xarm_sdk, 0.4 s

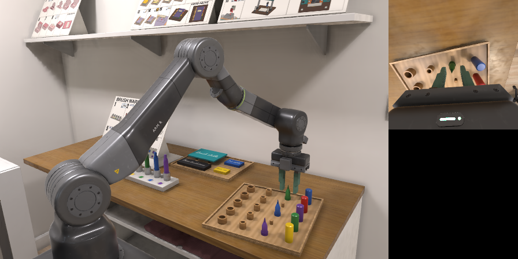R 657 -243 52, 0 0 -100, 1 -100 0, 34. Base. Camera -267 -615 529, 74 61 -27, 63 -78 -4
arm.set_servo_cartesian([657.1, -242.7, 51.6, -179.8, 0.1, 0.3])
arm.set_gripper_position(265)
base.move(0.0, 0.0, 0.0)

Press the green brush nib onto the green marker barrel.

arm.set_servo_cartesian([657.4, -241.5, 46.9, -179.9, -0.1, 0.3])
